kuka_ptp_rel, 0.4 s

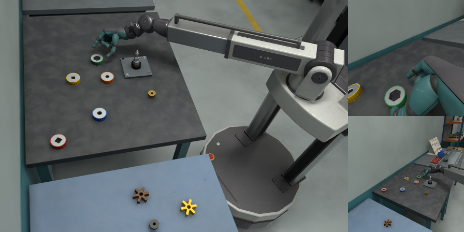R joints 53 82 232 47 -35 7, 670 -607 45, 72 27 -64, 35 -94 0, 42, tips 15 5 122, 15 90 122, 7 36 87, -9 31 78, -18 32 70. Torso joints 615. Base. Camera 1112 387 1015, -43 -44 -78, -83 54 15

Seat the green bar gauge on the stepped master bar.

PTP_REL {A1 -0.72, A2 -0.50, A3 3.2, A4 -0.87, A5 0.75, A6 0.44}
GRIP(42.5)
